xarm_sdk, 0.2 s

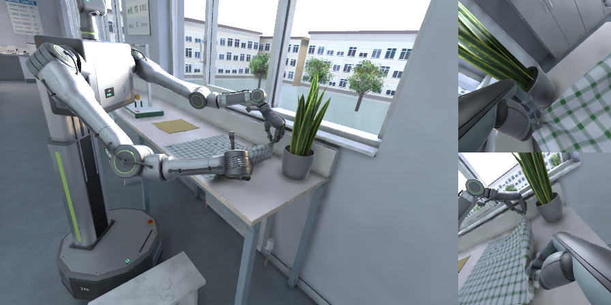R 709 -202 968, -55 67 -50, 83 53 -20, 0, tips 12 53 146, 26 55 148, 5 68 149, -15 57 145, -33 60 130. L 915 103 982, 13 12 -98, -76 64 -3, 0, tips 18 -47 147, 27 -62 149, 8 -60 150, -15 -57 145, -32 -59 130. Camera 738 -1000 1380, -4 91 -41, 99 8 9
right.set_servo_cartesian([709.3, -201.9, 968.5, -157.8, -57.3, 103.5])
right.set_gripper_position(0)
right.move_thumb(11.7, 53.0, 146.2)
right.move_index(25.6, 55.2, 148.0)
right.move_middle(4.9, 68.0, 149.3)
right.move_ring(-15.3, 57.2, 144.6)
right.move_little(-33.1, 59.9, 130.0)
left.set_servo_cartesian([914.5, 102.8, 982.2, -178.5, 10.0, -129.9])
left.set_gripper_position(0)
left.move_thumb(18.1, -47.2, 147.0)
left.move_index(26.9, -62.1, 149.0)
left.move_middle(8.3, -60.1, 149.7)
left.move_ring(-15.3, -57.2, 144.7)
left.move_little(-32.3, -59.4, 129.9)

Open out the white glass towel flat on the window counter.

right.set_servo_cartesian([708.0, -203.4, 969.5, -153.9, -62.1, 98.7])
right.move_thumb(22.2, 89.0, 127.1)
right.move_index(21.9, 35.0, 137.9)
right.move_middle(5.6, 55.7, 143.9)
right.move_little(-32.6, 60.1, 130.0)
left.set_servo_cartesian([916.2, 103.8, 992.8, -178.5, 10.0, -129.9])
left.move_thumb(22.8, -83.7, 128.2)
left.move_index(22.7, -41.3, 138.4)
left.move_middle(5.6, -47.9, 142.6)
left.move_ring(-15.3, -57.1, 144.7)
left.move_little(-32.2, -59.3, 130.0)
